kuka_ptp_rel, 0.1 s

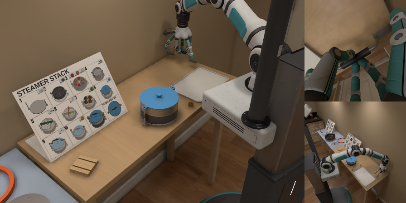R joints 12 61 59 0 60 64, 744 -149 958, 0 0 -100, 24 -97 0, 12, tips 0 -14 147, 95 -31 142, 7 12 147, -8 12 146, -99 -32 140. Torso joints 774. Base. Camera -522 874 1763, 68 -44 -58, -55 -83 -2

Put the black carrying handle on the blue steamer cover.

PTP_REL {A1 -0.81, A2 -3.44, A3 3.91, A4 -0.03, A5 -0.53, A6 -2.59}
GRIP(0.6)
SET_thumb({thumb_x 0.0, thumb_y 1.6, thumb_z -0.3})
SET_middle({middle_x -0.4, middle_y -1.1, middle_z -0.5})
SET_little({little_x 1.3, little_y 0.4, little_z 0.9})
